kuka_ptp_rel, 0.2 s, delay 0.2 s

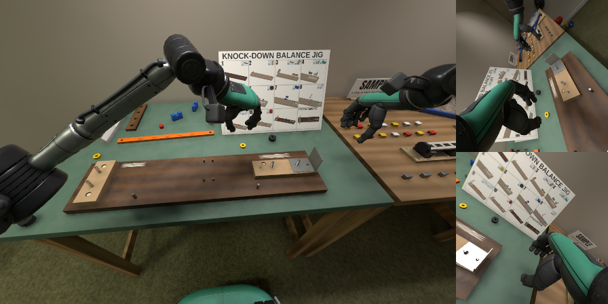R joints 91 94 -75 118 -102 64 -152, 472 -390 154, 0 0 -100, 100 -1 0, 52, tips 15 13 124, 21 80 125, 4 80 125, -12 81 122, -28 83 110. L joints 77 23 -58 104 66 -72 -9, 496 -77 169, 27 -4 -96, -23 97 -10, 31, tips 15 -24 124, 24 -70 125, 7 -70 126, -10 -40 66, -22 -39 59. Torso joints 232. Base. Head -5 38. Camera 146 -8 434, 69 -7 -72, -9 -100 1

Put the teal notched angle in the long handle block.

R: PTP_REL {A1 0.01, A2 -0.01, A3 0.02, A4 0.05, A5 -0.03, A6 0.05, A7 0.06}
R: GRIP(52.3)
L: PTP_REL {A1 -2.22, A2 5.95, A3 2.93, A4 2.08, A5 0.70, A6 -0.33, A7 2.87}
